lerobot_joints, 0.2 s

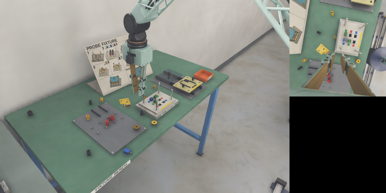R joints 6 46 86 -1 47 -98, 904 -98 130, 0 -1 -100, -100 -5 0, 26. Torso joints 155. Base. Camera 277 534 710, 55 -60 -57, -73 -68 1
{"j1.pos": 6.1, "j2.pos": 46.1, "j3.pos": 86.1, "j4.pos": -0.9, "j5.pos": 47.5, "j6.pos": -98.5, "grip.pos": 15, "t1.pos": 154.9, "forward.pos": 0.0, "left.pos": 0.0, "turn_left.pos": 0.0}

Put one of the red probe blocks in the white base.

{"j1.pos": 3.1, "j2.pos": 47.1, "j3.pos": 85.4, "j4.pos": 0.0, "j5.pos": 47.3, "j6.pos": -97.0, "grip.pos": 15, "t1.pos": 155.0, "forward.pos": 0.0, "left.pos": -0.1, "turn_left.pos": 0.0}
